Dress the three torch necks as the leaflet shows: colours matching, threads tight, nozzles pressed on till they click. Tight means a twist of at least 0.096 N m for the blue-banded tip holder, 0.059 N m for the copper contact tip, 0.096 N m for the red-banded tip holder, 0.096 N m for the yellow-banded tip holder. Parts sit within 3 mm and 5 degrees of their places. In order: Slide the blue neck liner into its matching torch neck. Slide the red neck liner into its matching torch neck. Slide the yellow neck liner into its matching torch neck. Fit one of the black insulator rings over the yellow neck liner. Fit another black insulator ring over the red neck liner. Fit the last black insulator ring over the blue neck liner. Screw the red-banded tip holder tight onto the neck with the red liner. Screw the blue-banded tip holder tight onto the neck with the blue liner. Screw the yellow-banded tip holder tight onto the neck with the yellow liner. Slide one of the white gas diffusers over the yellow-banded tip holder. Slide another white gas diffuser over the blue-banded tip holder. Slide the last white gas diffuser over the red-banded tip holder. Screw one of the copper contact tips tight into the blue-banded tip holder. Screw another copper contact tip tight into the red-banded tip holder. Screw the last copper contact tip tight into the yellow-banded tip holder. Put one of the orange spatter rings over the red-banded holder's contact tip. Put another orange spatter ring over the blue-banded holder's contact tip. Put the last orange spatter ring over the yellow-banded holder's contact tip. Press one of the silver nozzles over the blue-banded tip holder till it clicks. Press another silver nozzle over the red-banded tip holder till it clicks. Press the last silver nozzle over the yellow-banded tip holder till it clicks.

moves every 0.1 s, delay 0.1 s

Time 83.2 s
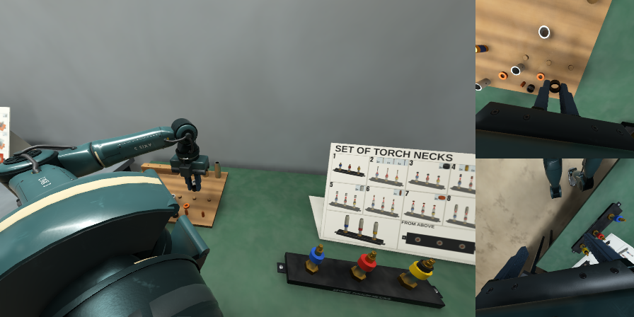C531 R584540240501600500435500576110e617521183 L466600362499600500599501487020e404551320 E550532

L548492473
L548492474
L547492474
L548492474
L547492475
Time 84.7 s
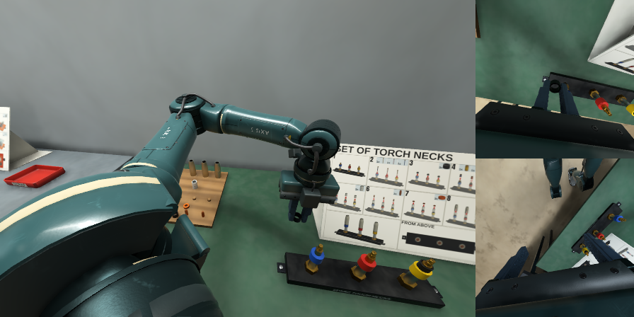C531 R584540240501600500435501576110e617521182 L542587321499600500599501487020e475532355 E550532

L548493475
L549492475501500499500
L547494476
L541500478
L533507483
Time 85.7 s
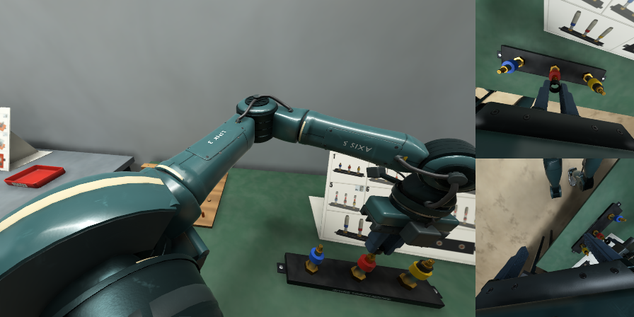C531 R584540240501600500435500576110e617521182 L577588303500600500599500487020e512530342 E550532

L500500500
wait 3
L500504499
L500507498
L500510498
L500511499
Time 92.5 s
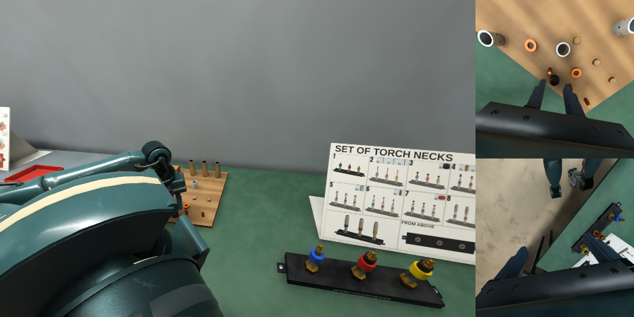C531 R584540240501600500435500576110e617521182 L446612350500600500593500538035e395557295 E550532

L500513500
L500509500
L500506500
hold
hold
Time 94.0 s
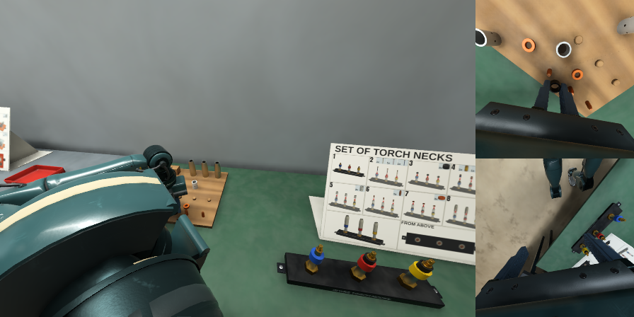C531 R584540240501600500435500576110e617521182 L446613350500600500593500538020e395557295 E550532

L499488500
L500494500
hold
hold
hold
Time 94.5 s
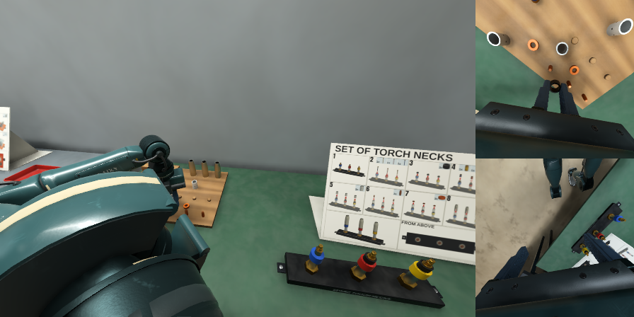C531 R584540240501600500435500576110e617521182 L446607350500600500593500538020e395557295 E550532

L510498497
L522495493
L535491488500501500500e506498523
L543489485e509497531
L547488484e514496539
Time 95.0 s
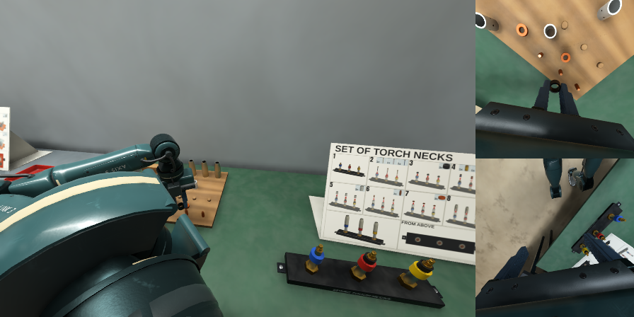C531 R584540240501600500435500576110e617521183 L457604346500600500593500537020e396556301 E550532

L549488483499501500500e518493545
L549488482e525490549
L550488482
L549488482500501499500
L548487482
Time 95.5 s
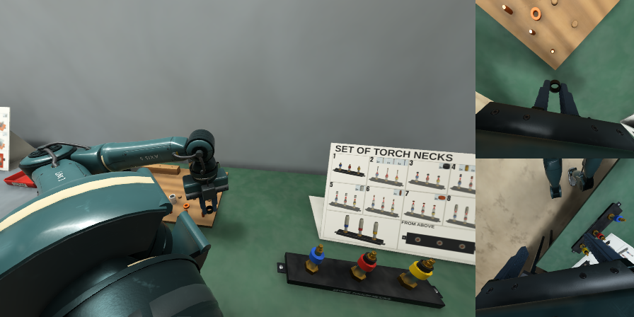C531 R584540240501600500435500576110e617521183 L483598338499600500593501536020e407552325 E550532

L548487481499501499500
L549488480499501500500
L548489480
L547488479e559476528
L547488479500501499500e562474520
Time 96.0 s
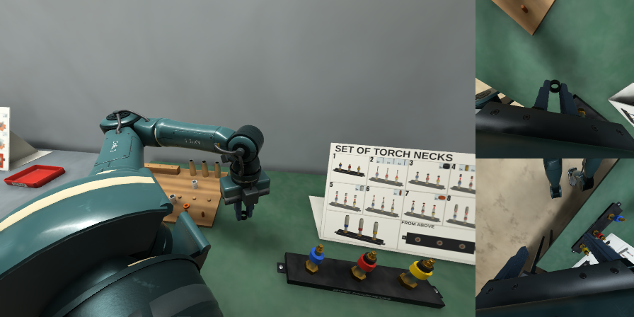C531 R584540240501600500435501576110e617521182 L509592327499600500594501534020e434540348 E550532

L547488478
L547488477500501500500
L546488476500501500500
L546488476
L545490477500501499500
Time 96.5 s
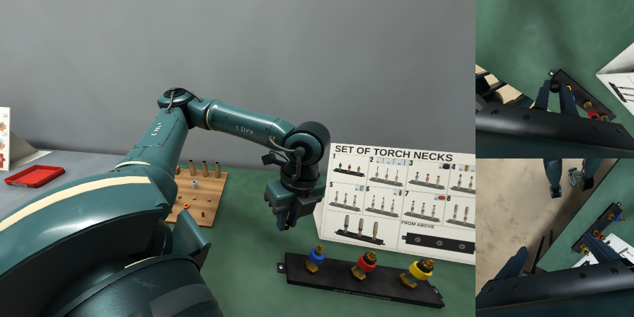C531 R584540240501600500435501576110e617521182 L534586315499600500594501533020e467529355 E550532

L539497480e546489491
L531505484
L518510491
L506512497
L500508500
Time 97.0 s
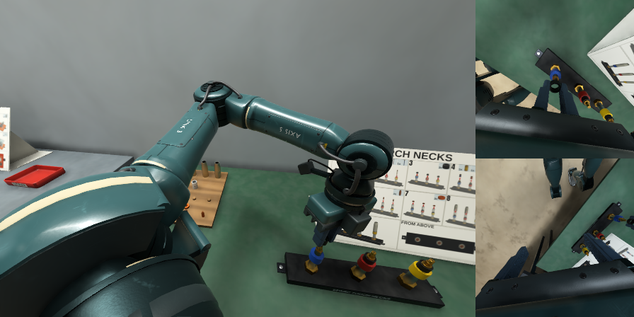C531 R584540240501600500435500576110e617521183 L550586307500600500595500532020e489525351 E550532

hold
hold
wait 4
L501503500
L502507499
L502510499
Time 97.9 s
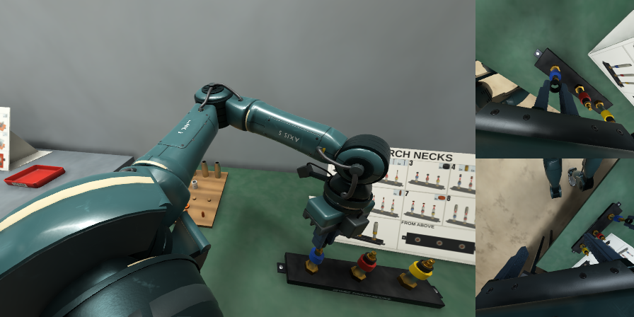C531 R584540240501600500435500576110e617521182 L550588307500600500595500532020e489526351 E550532

L501511500
L500511500500501500500
L500509500
L500506499
L500504499
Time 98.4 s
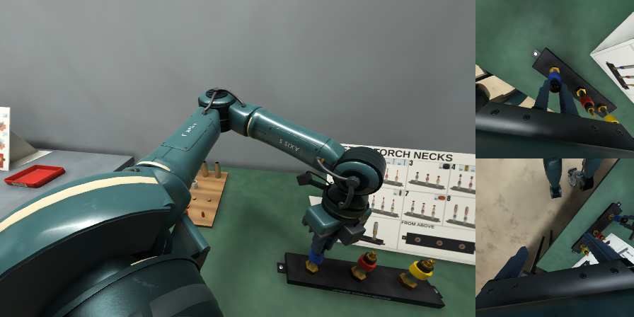C531 R584540240501600500435500576110e617521182 L550594306500600500595500531020e490529352 E550532

L500503500
hold
hold
hold
L500503500
L500506500
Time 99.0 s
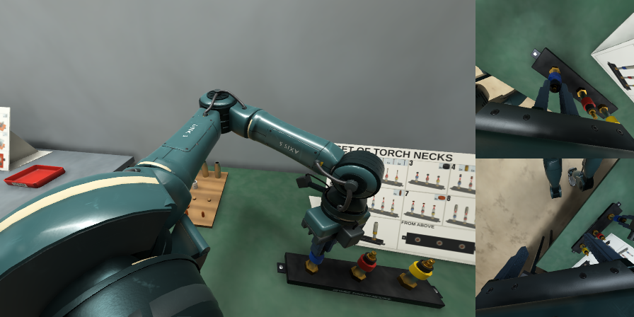C531 R584540240501600500435500576110e617521182 L550595306500600500595500531020e491529352 E550532

L499507500
L499506500
L500505500
L500503500500500500515
L500502500
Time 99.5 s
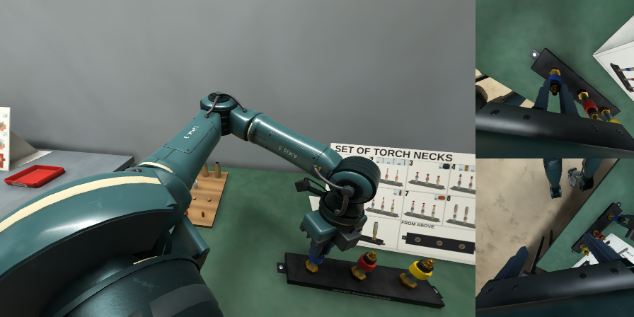C531 R584540240501600500435500576110e617521182 L550598306500600500595500531020e491531352 E550532

hold
hold
hold
hold
L500488500
L499475501
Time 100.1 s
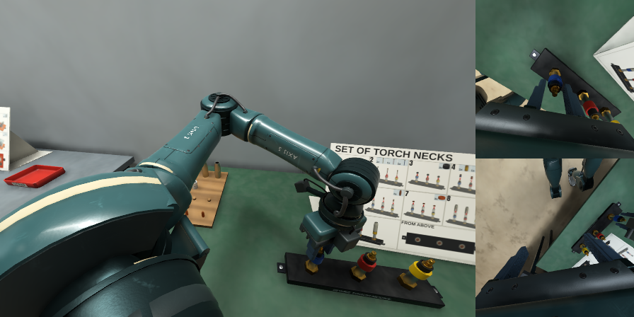C531 R584540240501600500435500576110e617521182 L550598306500600500595500531035e491531352 E550532

L493463504
L484460507
L469472514
L456489519500500501495
L450501522e440508506
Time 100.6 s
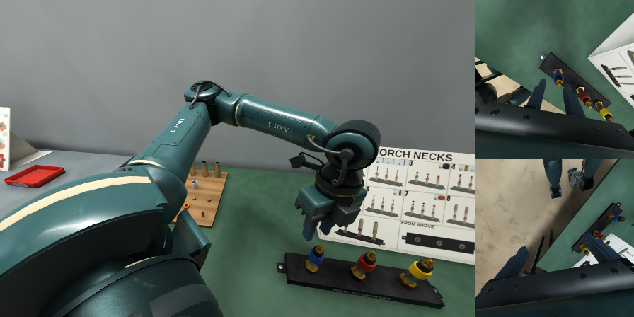C531 R584540240501600500435500576110e617521183 L543582310501600500595499531035e481525353 E550532

L449506523e436513502
L449507522500500500500e432518497
L449507522
L449507522
L449507523
